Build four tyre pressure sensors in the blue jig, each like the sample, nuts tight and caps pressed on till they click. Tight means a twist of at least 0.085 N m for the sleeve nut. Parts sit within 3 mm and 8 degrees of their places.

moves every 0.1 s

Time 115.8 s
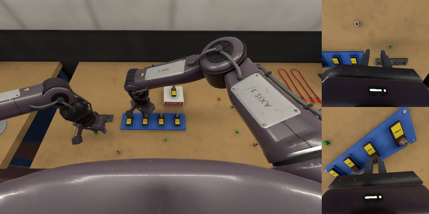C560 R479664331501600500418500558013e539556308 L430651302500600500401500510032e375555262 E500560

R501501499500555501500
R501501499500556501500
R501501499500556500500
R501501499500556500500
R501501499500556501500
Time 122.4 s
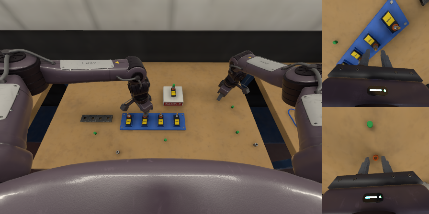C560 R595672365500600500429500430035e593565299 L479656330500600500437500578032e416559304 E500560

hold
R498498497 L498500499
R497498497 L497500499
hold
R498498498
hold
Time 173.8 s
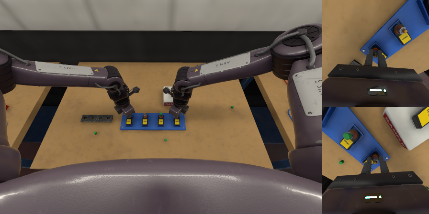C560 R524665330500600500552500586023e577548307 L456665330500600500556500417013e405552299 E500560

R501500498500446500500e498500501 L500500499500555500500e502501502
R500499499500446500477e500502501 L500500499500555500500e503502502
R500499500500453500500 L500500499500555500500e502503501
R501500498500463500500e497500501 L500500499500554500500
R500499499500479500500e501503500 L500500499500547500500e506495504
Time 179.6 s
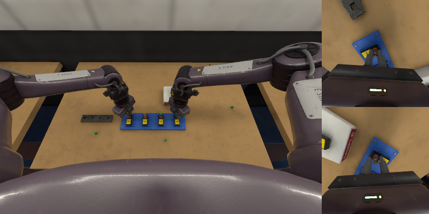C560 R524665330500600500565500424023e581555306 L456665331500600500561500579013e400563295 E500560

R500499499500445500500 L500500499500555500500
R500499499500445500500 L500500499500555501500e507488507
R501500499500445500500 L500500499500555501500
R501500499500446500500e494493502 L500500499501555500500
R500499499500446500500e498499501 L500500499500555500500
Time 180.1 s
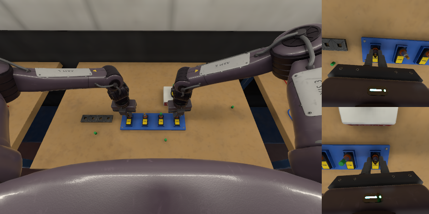C560 R524666330500600500598500519023e576548308 L456666330500600500599500486013e402557297 E500560

R500499499500445500500e500502500 L500500499500555500500
R500500499500445500500e500501500 L500500499500555500500e508489505
R501499499499445500500e501503500 L500500499500554500500e507492504
R500498500500445500500e500500500 L500500499501554500500e506497503
R501500498500445500500e498499501 L500500499501555500500e503500502
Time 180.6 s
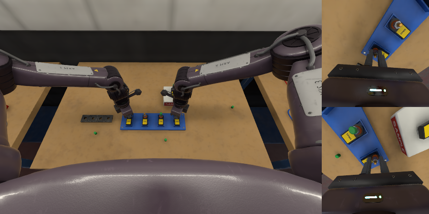C560 R524665330500600500533500594023e577548308 L456666331500600500538500408013e405552299 E500560

R500500498500446500477e501503500 L500500499500555500500e504501502
R500500499500453500500e501505500 L500500499500555500500e502501501
R501500499500463500500 L500500499500554500500e503501502
R500498500500479500500 L500500499500548500500
R500499499500497500500e502505500 L500500499501538500514
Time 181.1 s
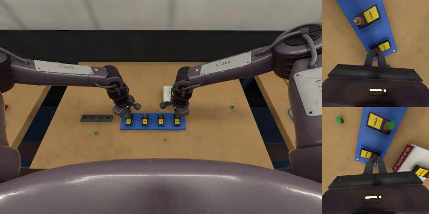C560 R524664330500600500459500591014e576547308 L456665331500600499442500418013e405550300 E500560

R500499499500519500500e506513499 L500500499501520500510
R500500499500537500500 L500500499500502501500
R500500499500548500500 L500500499500481501500
R500500499500553501500 L501499499500463500500
R500499499501555501500 L500499498500452500500
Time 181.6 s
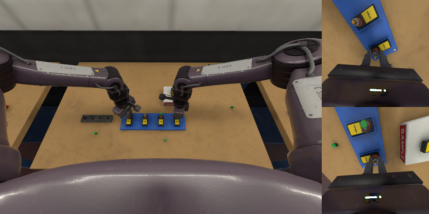C560 R524665330500600499526500597013e581555306 L456666330500600500452500412023e405551299 E500560

R499499499501555500500 L500499498500447500500
R499499499500555500500 L500499499500445500500
R500500499500555500500e503512497 L500499500500445500500
R500500499500555501500 L500499499500445500500
R500499499501554500500 L500499499501446500500
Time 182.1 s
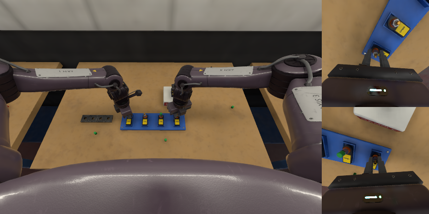C560 R524665330500600500597500525013e585563304 L456666330500600499551499414023e402558297 E500560

R500499499501555500500 L500500499501446500500
R500500499500555500500 L500500499500445500500
R500500499500555501500 L501499499500445500500e501509499
R500500499500554500500 L501499499500445500500
R500500499500554500500e498504500 L501499499500445500500
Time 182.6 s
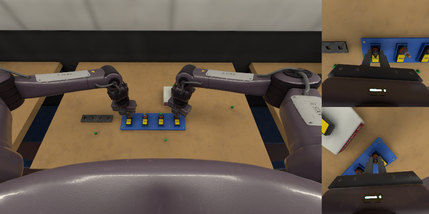C560 R524665330500600500571500429013e586571301 L456666331500600500600500501023e400564294 E500560

R500500499500551500500e499498501 L500500498500449500500
R500499499500532500500 L500499499500469500500
R500499499500511500500 L499499499500489500500
hold
hold
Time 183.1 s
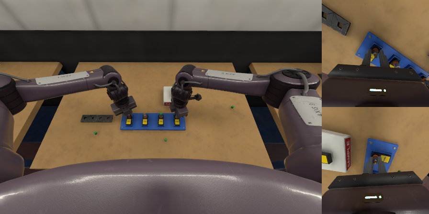C560 R524665330500600500529500404013e586571301 L456666330500600500588500548023e399567293 E500560

R500499499501523500500e499498501 L501500499500478500500
R500499499501547500500e499501500 L501500499500454500500
R500499499500554501500e500500500 L500499498500446500500
R500499499500554501500e499499501 L500499498500446500500
R500499499500555500500e498499501 L501499499500445500500
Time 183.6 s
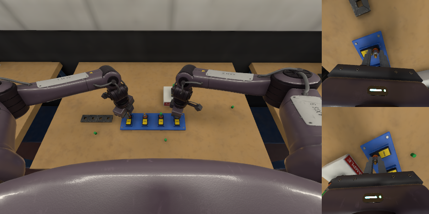C560 R524665330500600500455500411013e586570301 L456666330500600500531500595023e399571291 E500560

R500499499500555500500e498502500 L500499499500445500500
R500500499500555500500e498500501 L500499499500445500500e503501502
R500500499500554501500e499499501 L500500499500445500500
R500499499500547501500 L501499500500445500500e503501502
R499499499501538500514 L500500498500446500477e503498503
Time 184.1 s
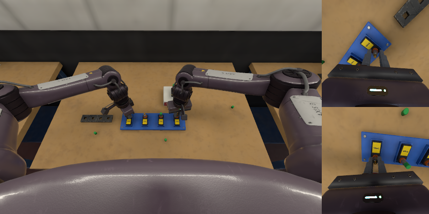C560 R524665330500600500401500490013e586571301 L456666330500600500433500574023e399572291 E500560

R499499499501521500510 L501499499500453500500
R500499499500502501500 L500499499500464500500
R500499499500481501500 L500499498500479500500
R500499498500463500500 L500499499500496500500
R500499498500452500500 L500500499500519500500
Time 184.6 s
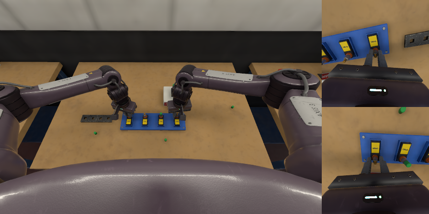C560 R524665330500600500402500479023e586570301 L456666330500600500404500529013e399573291 E500560

R501499499500447500500e496487506 L500500499500538500500e502493504
R501500499500445500500 L500500499500549500500
R500500499500445500500 L500500499500554500500
R500499499500445500500e494486505 L500500499500555500500e503490506
R500499499500445500500 L500500499500555500500
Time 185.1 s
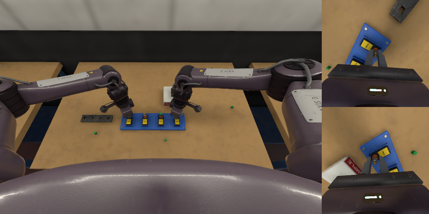C560 R524666330500600500468500405023e584563304 L456666331500600500463501593013e399569293 E500560

R501499499500445500500 L500500499501555500500
R501500499500446500500e492486505 L500500498501555500500
R500499499500446500500 L500500499500554501500
R500499499500445500500 L500500499500554501500e505488507
R501499499500445500500 L500500499500555500500
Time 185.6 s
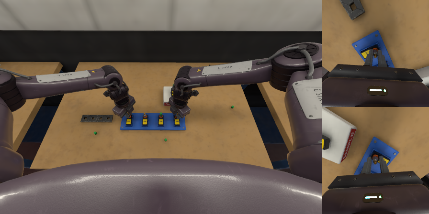C560 R524666330500600500565500424023e581555306 L456666331500600500562500579013e401563295 E500560

R501499499500445500500e490484504 L500500499500555500500e504495504
R500499499500445500500 L500500499500555500500e506490506
R500499499500446500500 L500500499501555500500
R501499499500446500500e496494502 L500500499501555500500
R501499499500445501500e500500500 L500500499500555501500
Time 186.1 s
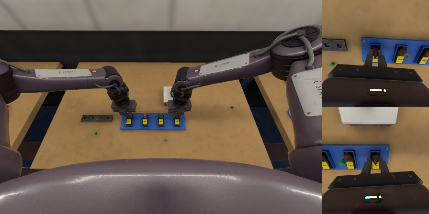C560 R524666330500600500598500519023e577548308 L456666331501600500599499486013e402558297 E500560

R501500499500445500500e500501501 L500500499500555501500
R500500499500445500500e498500501 L500500499500555500500
R499499499500445500500e498500501 L500500499500555500500
R500499499500445500500e499501500 L500500499501555500500e505497502
R500499499500445500500e500501501 L500500499500555500500
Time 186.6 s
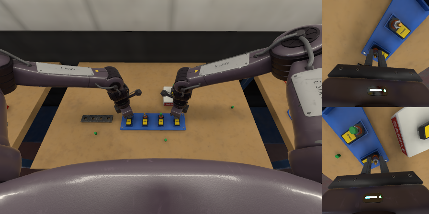C560 R524665330500600500533500594023e576548308 L456666331500600500537500407013e405552299 E500560

R501500498500447500477e498500501 L500500499500554500500e502502502
R501500499500454500500e500501501 L500500499500549500500
R500500499500463500500e500504500 L499500499500540500500
R500499500500479500500 L500500499500523500500
L500500499501509501500
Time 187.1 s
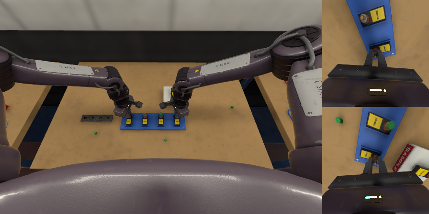C560 R524665330500600500459500591014e576548308 L456666331500600500462500408013e406550300 E500560

R500499499500499500500
L500500499500501500500
R500499499
hold
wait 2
L500500499500500500517
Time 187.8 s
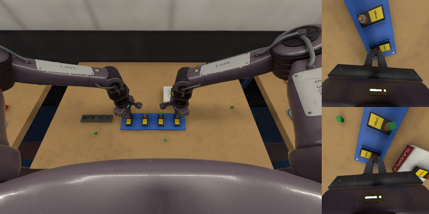C560 R524665330500600500459500591013e576548308 L456666331500600500460500408013e406549300 E500560

R500499499500503500500
R500499499500519500500
R500499499500537500500 L500499499
R500500499500548500500 L501495499
R500500499500553501500 L500490498
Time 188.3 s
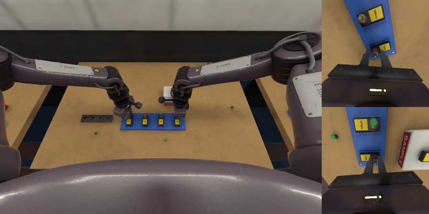C560 R524665330501600499506501600013e579552307 L456665330500600500460500408030e406549300 E500560

R500499499501555501500 L499482498500498500500
R500499499501555500500 L497476497500494500500
R499499499500554500500 L490480494500486500500
R499500499500555500500 L482488490500476500500
R499500499501555500500 L475494487500465500500
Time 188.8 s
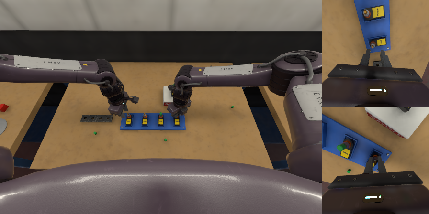C560 R524665330500600499589500545013e583561304 L451656328500600500480500402030e399545295 E500560

R500500499501555500500e502512497 L470499484500457500500
R500499499500555500500 L466502482500453500500
R500499499500555500500 L465503482500451500500
R500499499501554500500 L465508482500450500500
R500500499501555501500 L465512482500450500500
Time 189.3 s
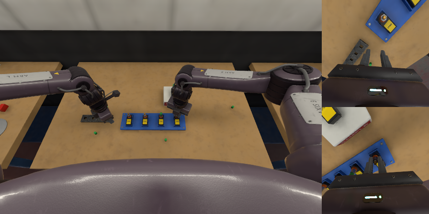C560 R524665330501600500584499446013e586568302 L433658320500600500564500423030e384550279 E500560

R500500499500555501500 L466517481500451500500e483508474
R500500499500555501500e498502500 L467520482500451500500e487507477
R500500499500555500500 L467520483500453500500
R500499499500554500500e497498502 L470518484500457500500
R500499499500554501500e499499501 L477514487500467500500
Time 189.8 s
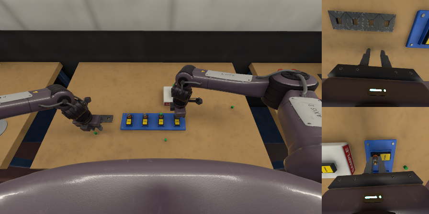C560 R524666330501600500495500400013e586571301 L415668311500600500600500503030e376554265 E500560

R500499499500555501500e499498501 L485509491500477500500
R500500499500555501500 L492504495500487501500
R500500499500551501500e498497502 L497501498500495501500
R500499499500532501500 L500500499
R500499499500511500500
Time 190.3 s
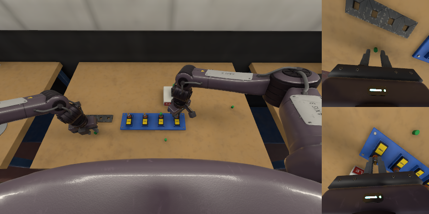C560 R524666330500600500419500442013e586570302 L410671308500600500597500526030e374555262 E500560

hold
hold
hold
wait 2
L501498499
hold
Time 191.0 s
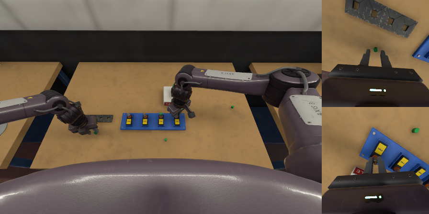C560 R524666330501600500418501443013e586570302 L410671308500600500597500526030e375555262 E500560

L501499499
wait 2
R500499499500523501500 L501500499
R500499499500545501500 L501502500
R500499499501547501500e500509497 L501505500
R500499499501538501514 L501508500
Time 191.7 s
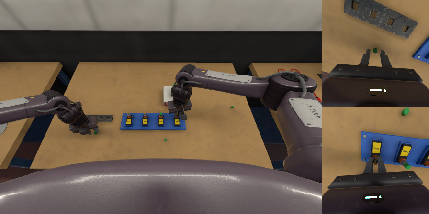C560 R524666330501600500401501489013e586573301 L411672309500600500597500526030e375556263 E500560

R500499499500522501510 L500509499
R500499499500503501500 L500509499500500500470
R500499499500481500500 L501506499
R501500499500463500500 L501503499
R501500499500452500500e499489504
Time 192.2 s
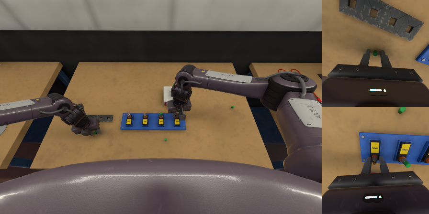C560 R524666330500600500402500479023e587573301 L411677309500600500597500526030e376557265 E500560

R502499498500448500500
R502499499500446500500
R502500499500445500500e495486506
R501499499500445500500
R500499499500445500500
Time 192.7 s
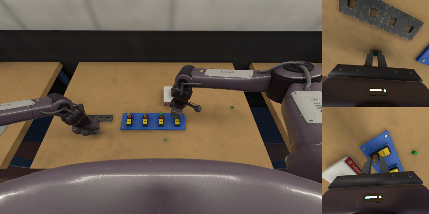C560 R524666330500600500467500406023e585565303 L411677309500600500597500526013e376557265 E500560

R500500498500445500500 L501496499500499500500
R501499499500445500500e493486505 L502491500500498500500
R502499499500445500500 L507479502500495500500
R502499499500445500500 L512468504500491500500
R501499498500446500500e491485505 L520461508500485500500
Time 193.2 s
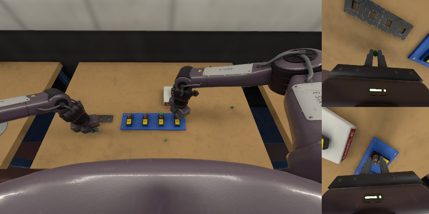C560 R524666330500600500566500425023e583559305 L413669310500600500594500533013e375555263 E500560

R501499499500446500500 L528459511500479500500
R501500500500445500500 L535465515500473500500e511493525
R501500499500445500500 L541474519499468500500e518494537
R501499499500446500500 L545485521499464500500e524497543
R501499499500445501500e492490502 L547494521500463500500e528502543
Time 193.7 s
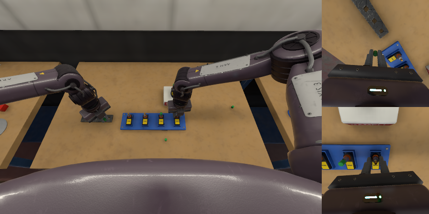C560 R524666330500600500598500519023e577550308 L433652319500600500564500577013e382552276 E500560

R501499499500445501500e496497501 L546498519500464500500e529506539
R502499498500446500500e499499501 L543499518500466500500
R501499498500445500500e499500501 L536499515500471500500
R500500499500445500500e498501501 L529499512501476500500
R500500499500445500500e499502501 L520499507501483500500
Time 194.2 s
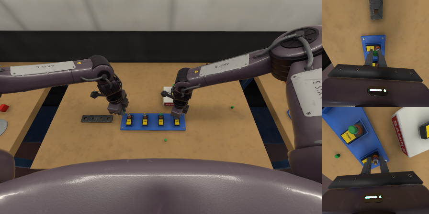C560 R524666330500600500533500594023e576548308 L453653329500600500510500599013e396555292 E500560

R500498499500446500477e500503500 L513499505500490500500
R501499499500453500500 L507499502500495499500
R501500499500463500500e498499501 L503499500
R500499499500479500500 L501499499500499500500
hold
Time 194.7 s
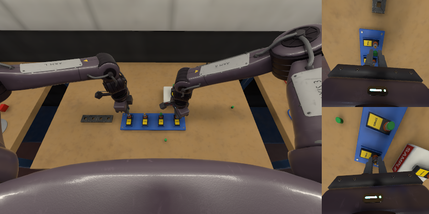C560 R524666330500600500459500591014e576548308 L457652330500600500500500600013e399556295 E500560

hold
hold
R500499499500500500500
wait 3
L499501499
R501500499500503500500 L498504499
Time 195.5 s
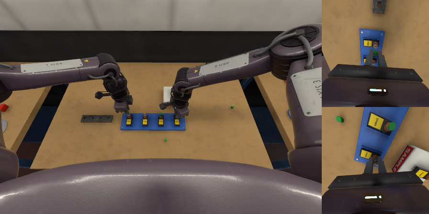C560 R524666330500600500458500591013e576548308 L457653330500600500500500600013e399556295 E500560

R500500499500517500500 L498508499
R500499499500534500500 L498511499
R500499499501545500500 L499511499
R500500499501551501500 L500510499
R500500499501554501500 L501509499
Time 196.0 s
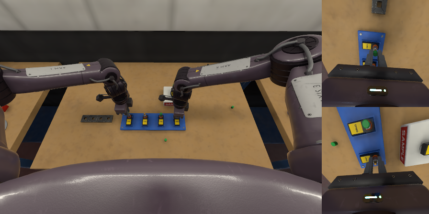C560 R524666330500600500522500598013e580554306 L456658330500600500500500600013e399559295 E500560

R500499499500555501500 L501509499
R500499499500555500500 L500507499
R500500499500555500500 L500506499
R500500499500555500500 L500504499
R500500499500555500500 L500504499
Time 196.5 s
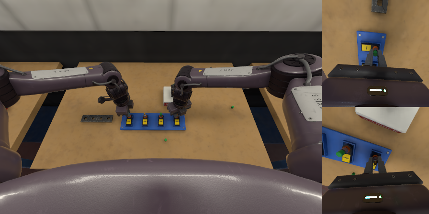C560 R524666330500600500596500529013e584563304 L456662331500600500500500600013e400561295 E500560

R500500499501554500500e502512497 L500505499
R500500499500554500500
R499500499500555501500
R499500499500555501500
R499500499500555500500 L500503499
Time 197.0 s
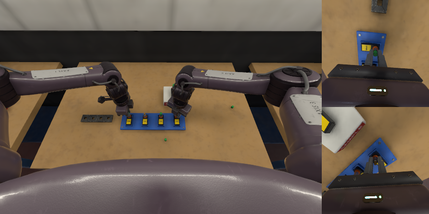C560 R524666331500600500574500432013e586570302 L456662331500600500500500600013e400561296 E500560

R499500499500555500500e499505499 L500500499
R499500499500555501500e498500501 L500497499
R499500499500551501500e500500500 L500495499
R500500499500531501500
R499500499500511500500
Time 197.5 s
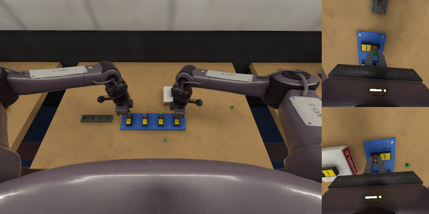C560 R524666330500600500493500400013e586571301 L456661331500600500500500600013e399560295 E500560

hold
hold
hold
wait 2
L499499499
hold
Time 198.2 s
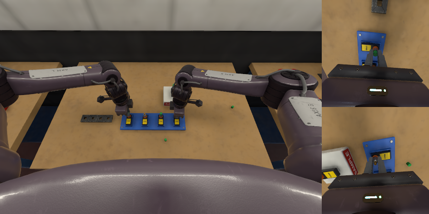C560 R524666330501600500491500400013e586571301 L456661331500600500500500600013e399560295 E500560

hold
hold
R499500499501523501500e499498501 L500501499
R499500499501546501500e500499500 L500502499
R499500499500554501500e499499501 L500502499
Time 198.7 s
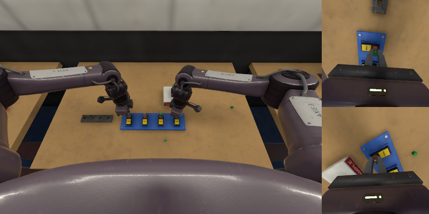C560 R524666330501600500449500414013e586571301 L456661331500600500500500600013e399560295 E500560

R499500499500553501500e499500501 L500501499500500500517
R499500499500544500500
R499500499500532500500e499501500
R499500499500518501500
hold
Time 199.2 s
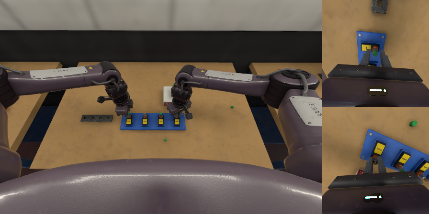C560 R524666330500600500410500457013e586571301 L456661331500600499500501600030e399560295 E500560

hold
R499499499500500500517 L500495499
L501490498
L504485496
L507483494
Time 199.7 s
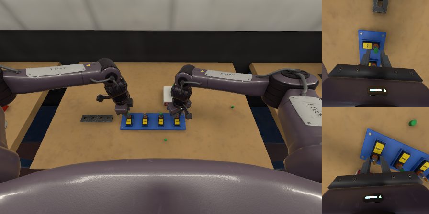C560 R524666330501600500410500457030e586571301 L457657330500600500500500600030e399559294 E500560

R501495499e500495501 L515488490
R502490499e501488503 L523496485
R503482500e502482504 L531502480
R506476500e505478503 L537506477
R512480501e508477501 L541509474
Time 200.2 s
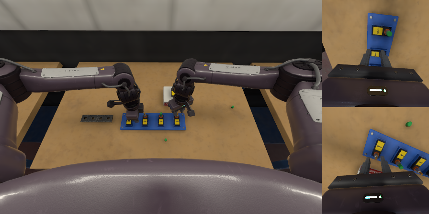C560 R525657331500600500410500457030e588564302 L472657320500600500500500600030e406560299 E500560

R518489502e512485497 L543512472
R527496504e518493492 L544515472
R535499507500499500500e522494489 L544517472501501500500
R543500509 L542517473
R547499509500499500500 L539516475500500500500
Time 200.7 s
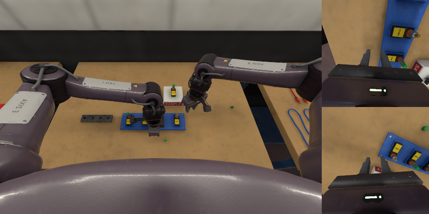C560 R543656335500600500410500456030e598558297 L496665306500600500501500600030e425570305 E500560

R549499510500498500500 L533513478
R550499510 L526511482e527510501
R550500510500499500500 L517508488e519504501
R549501510500499500500 L510505492e512503500
R549504511500499499500 L504502496
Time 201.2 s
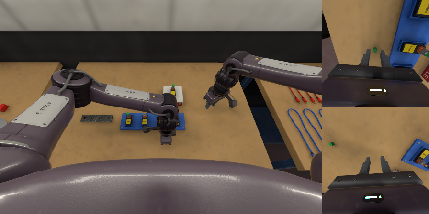C560 R571657341499600500411499454030e610556288 L507671299500600500501500600030e438575306 E500560

R549507511500498499500 L501500498
R550512510
R550515510501499500500
R547517510501499500500
R544517509
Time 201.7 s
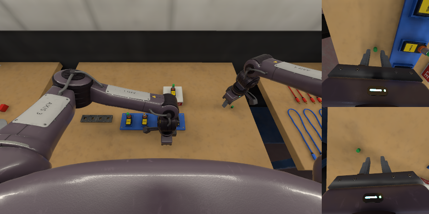C560 R598665347500600500413499451030e613558283 L507671299500600500501500600030e438575306 E500560

R537516507500499499500
R529513506
R520509504
R513505502501500500500
R506502500
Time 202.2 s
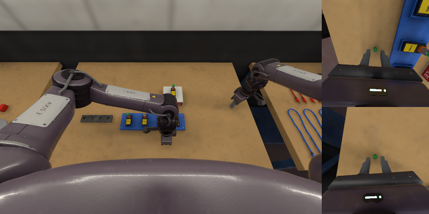C560 R612671349500600500413500451030e611562285 L507671298500600500500500600030e438575306 E500560

R502500499
hold
hold
R498499499
hold
hold
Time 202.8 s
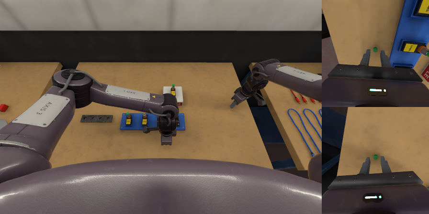C560 R612671350500600500413500451030e611562285 L507671299500600500501500600030e438575306 E500560

hold
R498498498
L498500499
R498498499
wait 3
R499500498 L499500499
